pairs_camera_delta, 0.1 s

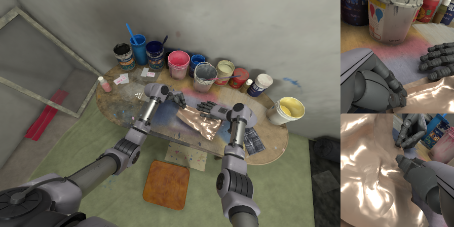R 241 30 826, -13 33 93, -76 -64 12, 29, tips 56 104 75, 30 143 97, 5 153 102, -20 145 98, -44 123 85. L 81 -44 819, 53 74 42, -51 67 -53, 0, tips 14 -41 125, 21 -51 126, 5 -46 124, -12 -43 56, -28 -40 51. Base. Camera 1248, 0 -42 -91

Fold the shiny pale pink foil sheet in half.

R: position x=-1 y=+7 z=+13 rotation rx=+0.4 ry=+0.1 rz=+0.0 thumb thumb_x=+0 thumb_y=+0 thumb_z=+0 index index_x=+0 index_y=+0 index_z=+0 middle middle_x=+0 middle_y=-1 middle_z=+0 ring ring_x=+0 ring_y=+0 ring_z=+0 little little_x=+0 little_y=+0 little_z=+0 | L: position x=-1 y=+3 z=+2 rotation rx=-0.4 ry=-0.1 rz=+0.1 thumb thumb_x=+3 thumb_y=-24 thumb_z=-10 index index_x=-1 index_y=+14 index_z=-5 middle middle_x=+0 middle_y=+8 middle_z=-4 ring ring_x=+0 ring_y=+0 ring_z=+0 little little_x=+0 little_y=+0 little_z=+0 | base forward=+0 left=+0 turn_left=+0.0
